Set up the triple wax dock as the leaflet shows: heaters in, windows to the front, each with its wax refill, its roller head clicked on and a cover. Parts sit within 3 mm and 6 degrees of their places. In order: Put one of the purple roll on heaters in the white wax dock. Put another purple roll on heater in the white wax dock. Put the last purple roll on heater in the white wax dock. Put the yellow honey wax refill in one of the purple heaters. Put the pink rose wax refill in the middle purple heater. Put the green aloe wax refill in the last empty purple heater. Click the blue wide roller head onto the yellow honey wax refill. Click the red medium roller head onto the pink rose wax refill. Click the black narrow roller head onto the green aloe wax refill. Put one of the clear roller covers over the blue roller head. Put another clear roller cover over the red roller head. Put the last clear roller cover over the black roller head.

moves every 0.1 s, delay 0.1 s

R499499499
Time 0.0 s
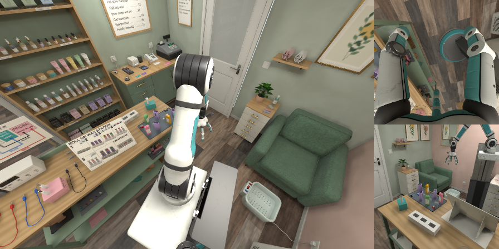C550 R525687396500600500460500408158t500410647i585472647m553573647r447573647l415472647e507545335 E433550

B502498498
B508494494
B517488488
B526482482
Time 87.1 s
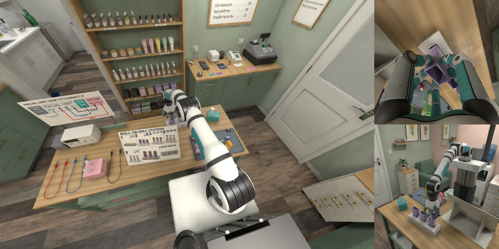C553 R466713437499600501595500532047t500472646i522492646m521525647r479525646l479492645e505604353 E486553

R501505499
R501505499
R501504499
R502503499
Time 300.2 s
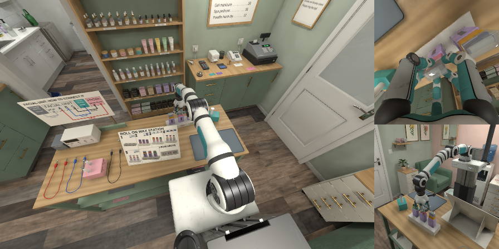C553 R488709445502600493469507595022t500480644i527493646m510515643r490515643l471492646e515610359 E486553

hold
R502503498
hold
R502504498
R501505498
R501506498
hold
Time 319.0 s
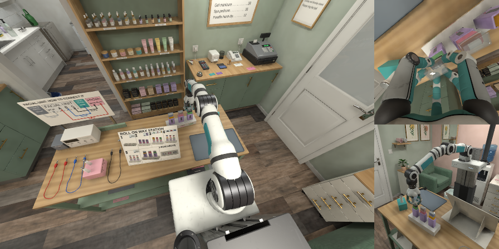C553 R509703452502600495468506595024t500479644i529491647m512516644r489516644l472491646e525605360 E486553

hold
R501500498
R501500499
R501501499
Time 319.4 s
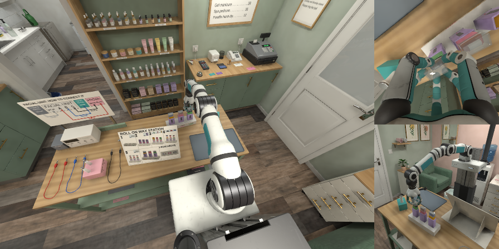C553 R509704452502600494468507594024t500479644i529491647m512516644r489516644l472491646e525607361 E486553

hold
R501500499
R501500499
hold
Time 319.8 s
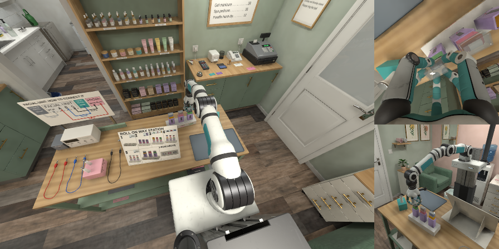C553 R509705452502600494468507594024t500479644i529491647m512516644r489516644l472491646e525608361 E486553

R501500499
R501501499
R501501498
R501501499m499496498
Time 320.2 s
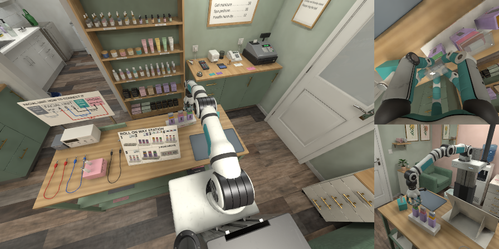C553 R509705452502600494468507594024t500479644i529491647m512516644r489516644l472491646e525609361 E486553

R501501499
R501501498
R501501498
R501501498
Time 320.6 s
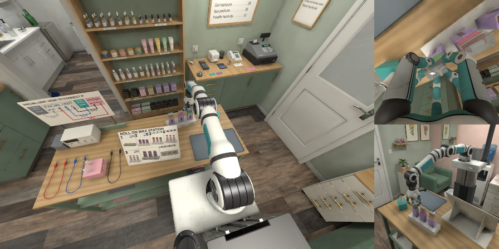C553 R509706452502600494468507594024t500479644i529491647m512516644r489516644l472491646e525609361 E486553

R501501498
R501501499
R501501499
R501501499
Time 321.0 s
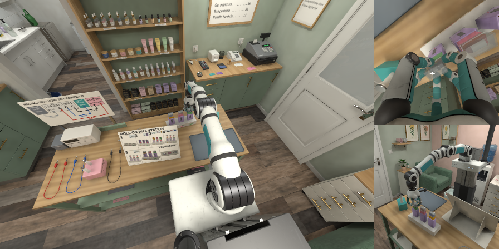C553 R509707452502600494468507594024t500479644i529491647m512516644r489516644l472491646e525610361 E486553

R501501499
R501501498
R501500498
R501501498
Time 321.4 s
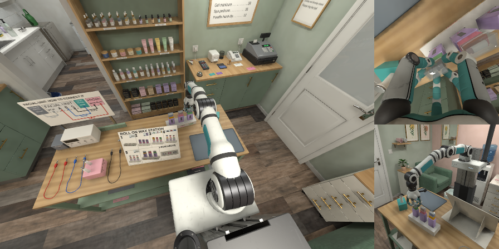C553 R509708452502600494468507594024t500479644i528491647m512516644r489516644l472491646e525611361 E486553

R501502498l514503494
hold
R501503499r501496498
hold
R501499498
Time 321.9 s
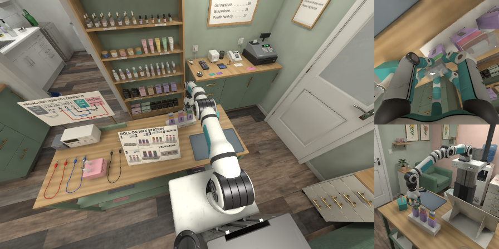C553 R509708452502600494468506594024t500479644i528491647m512516644r489516644l472491646e525612361 E486553

hold
hold
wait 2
Rm500497499r500496499
Ri488503495r500497499l511502496
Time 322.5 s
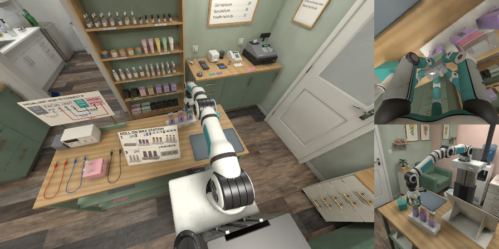C553 R509708452502600494468507594024t500479644i529491647m512516644r489516644l471491647e525611361 E486553

Rt500501500i496501499m500499500r500499500l504501499
Rt500499500i501500500m500501500r500500499l499500500
Rr500501500
Rt500499500i501500500m501501500r499501500
Rt500499500r499501500l499500500
Rt500497500i503499500m503502500r498503500l497499500
Rt500491501i506497500m506507501r494508501l493497500
Rt500489502i507497500m507509502r492510502l493497500
Rt500490502i504498500m506509502l496498500
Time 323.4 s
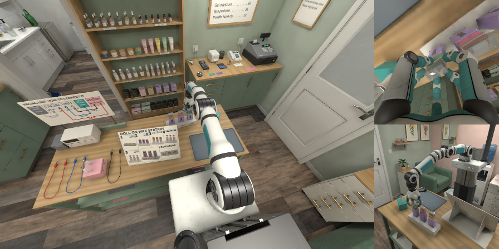C553 R509708452502600494468507594033t500475644i532490647m514519644r487519644l468490647e525611361 E486553

Ri500499500r495506502l500499500
Ri498500500m502504501l502501500
R501498499
R501494498t500499500
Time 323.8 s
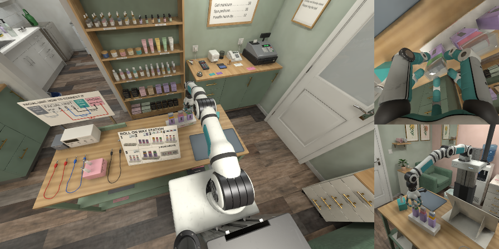C553 R509708452502600494468507594053t500465646i536488647m520528646r480528646l464488647e525611361 E486553

R502490498l501500500
R502483498
R502477497
R502472497
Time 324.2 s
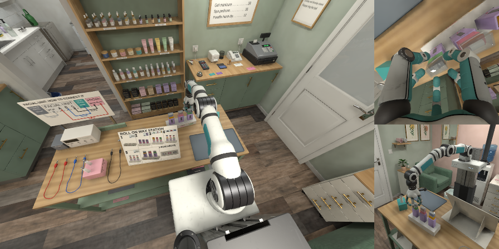C553 R509704452502600494468507594055t500464646i535489647m520529646r479529647l466489647e525608361 E486553

R503472496
R506473495
R510475495t500498500i501500500m502502500r499502500l498500500
R515478494501500500500
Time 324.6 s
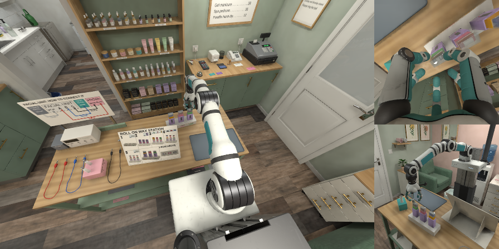C553 R510693451502600494468506594055t500464646i535489647m520529646r479529647l466489647e526597359 E486553

R518480492
R521481491501500501500t500496500i504499500m503504500r497503500l496498500
R522482490501501501500t500498500i502499500m501501500r499501500l499499500
R523483489502501501500t500495500i505498500m503504500r497504500l496498500
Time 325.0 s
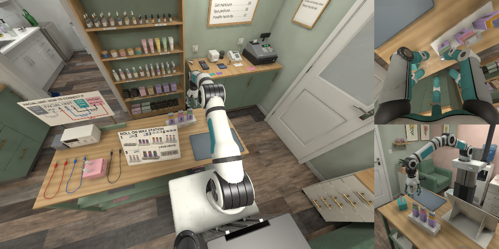C553 R517684448502600496467505594060t500462646i536488647m523531646r478531647l464489647e530586356 E486553

R523484489t500499500i502499500m501501500r499501500l499500500
R523484489501500500500t500496500i505499500m503504500r497504500l495499500
R523485490502500500500t500499500i502500500m501501500r499501500l498500500
R523486490502500501500t500495500i504499500m503504500r497504500l495498500
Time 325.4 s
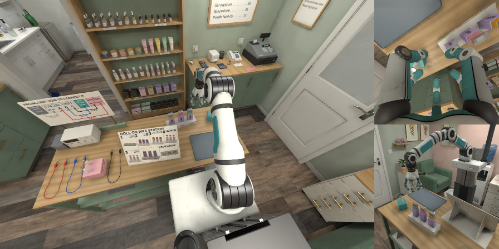C553 R527678444501600498468502595067t500458646i540487647m525534646r476533647l461487647e534575351 E486553

R522487490t500493500i506498499m504505500r496506500l494498500
R517490492501501500500t500490500i509497499m505508500r494508500l491497500
R511493495t500493500m504506500
R506497498500500500500i505498500
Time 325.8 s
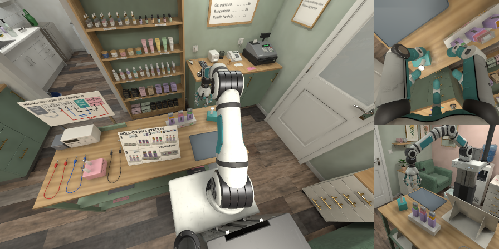C553 R535672441500600501469499595081t500451646i546485647m528539647r472539647l454485647e538568347 E486553

R502498499
hold
hold
hold
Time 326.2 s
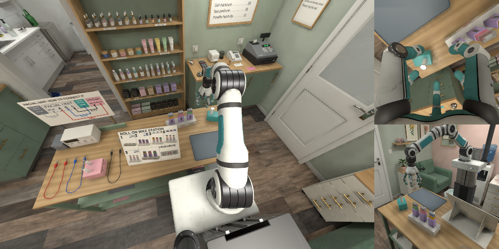C553 R537672440500600501469499595089t500447646i550484646m531542646r469543647l450484647e539567347 E486553

hold
hold
hold
hold
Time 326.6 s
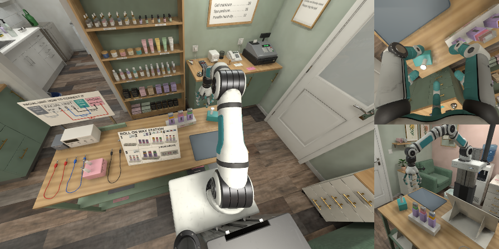C553 R537672440500600501469499595089t500447646i550484647m531543646r469543647l450484647e539567347 E486553

hold
hold
hold
hold
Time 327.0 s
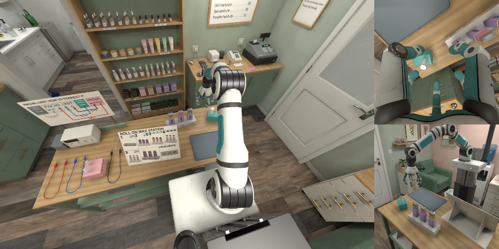C553 R537672440500600501469499595089t500447646i550484647m531543646r469543647l450484647e539567347 E486553

done
